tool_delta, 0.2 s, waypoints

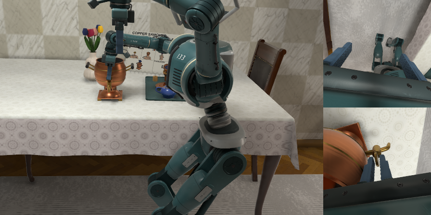R -252 533 1750, -11 99 -1, 8 0 -100, 13. L -125 235 1122, 0 100 0, -10 0 100, 110. Base. Camera 1466, 2 37 93, 100 -5 0

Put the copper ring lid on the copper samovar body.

R499500466500500500500 L500500500 B500500500
